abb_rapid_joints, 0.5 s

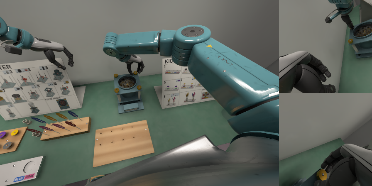R joints 101 9 -101 68 69 -107 133, 589 -145 157, 0 0 -100, 21 -98 0, 31, tips 15 24 125, 21 70 125, 4 70 125. L joints 83 29 -45 68 77 -84 -24, 634 189 253, 0 0 -100, -59 80 0, 19, tips 15 -30 125, 21 -64 126, 4 -64 125. Torso joints 269. Base. Head -19 53. Camera 154 -24 535, 57 -20 -80, -33 -95 0
T_ROB_R: MoveAbsJ [101.1,9.5,-100.8,67.5,69.3,-107.4,133.3], vmax, fine, tool0;
T_ROB_R: g_MoveTo 31.0;
T_ROB_R: Set_thumb [14.9,23.7,124.7];
T_ROB_R: Set_index [21.1,69.5,125.4];
T_ROB_R: Set_middle [4.4,70.0,124.9];
T_ROB_L: MoveAbsJ [83.4,29.4,-44.8,68.3,76.7,-83.9,-24.5], vmax, fine, tool0;
T_ROB_L: g_MoveTo 19.4;
T_ROB_L: Set_thumb [15.0,-29.8,124.5];
T_ROB_L: Set_index [21.2,-64.3,125.8];
T_ROB_L: Set_middle [3.7,-64.1,125.1];
Set_torso [268.5];
Set_base [0.0,0.0,0.0];
Set_head [-19.0,52.8];

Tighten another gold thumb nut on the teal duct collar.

T_ROB_R: MoveAbsJ [105.0,19.6,-103.8,87.2,62.5,-94.9,116.4], vmax, fine, tool0;
T_ROB_R: g_MoveTo 30.6;
T_ROB_R: Set_thumb [14.8,23.8,124.7];
T_ROB_R: Set_index [21.1,69.3,125.3];
T_ROB_R: Set_middle [4.4,70.2,124.9];
T_ROB_L: MoveAbsJ [83.5,29.4,-44.8,68.4,76.7,-84.0,-24.3], vmax, fine, tool0;
T_ROB_L: g_MoveTo 19.5;
T_ROB_L: Set_thumb [15.0,-29.9,124.5];
T_ROB_L: Set_index [21.2,-64.7,125.8];
Set_torso [267.7];
Set_head [-18.8,52.8];
